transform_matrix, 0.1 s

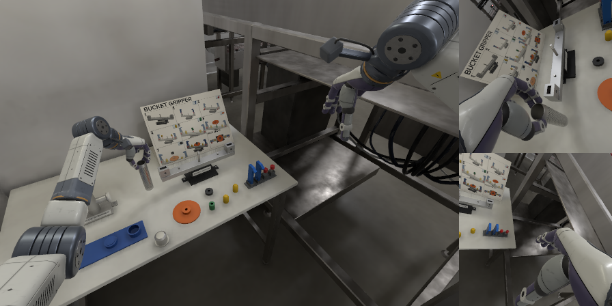R 581 -211 1289, 0 0 -100, 100 0 0, 96, tips 15 -12 123, 21 106 124, 4 106 125, -13 107 122, -28 104 102. L 717 367 1015, 0 0 -100, -92 39 0, 27, tips 15 -25 124, 24 -67 125, 6 -67 125, -10 -41 60, -22 -40 55. Base. Camera 136 5 1538, 78 5 -62, 6 -100 0
right matrix: 0.000 1.000 0.000 0.581 1.000 0.000 0.000 -0.211 0.000 0.000 -1.000 1.289; gripper: 0.096; thumb: 0.015 -0.012 0.123; index: 0.021 0.106 0.124; middle: 0.004 0.106 0.125; ring: -0.013 0.107 0.122; little: -0.028 0.104 0.102
left matrix: -0.389 -0.921 0.000 0.717 -0.921 0.389 0.000 0.367 0.000 0.000 -1.000 1.015; gripper: 0.027; thumb: 0.015 -0.025 0.124; index: 0.024 -0.067 0.125; middle: 0.006 -0.067 0.125; ring: -0.010 -0.041 0.060; little: -0.022 -0.040 0.055
base: 0.000 0.000 0.000

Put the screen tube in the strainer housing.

right matrix: 0.000 1.000 0.000 0.581 1.000 0.000 0.000 -0.212 0.000 0.000 -1.000 1.289
left matrix: -0.389 -0.921 0.000 0.708 -0.921 0.389 -0.001 0.389 0.001 0.000 -1.000 1.034; gripper: 0.012; thumb: 0.015 -0.030 0.124; index: 0.024 -0.064 0.125; middle: 0.006 -0.065 0.125; ring: -0.010 -0.041 0.061; little: -0.021 -0.040 0.055
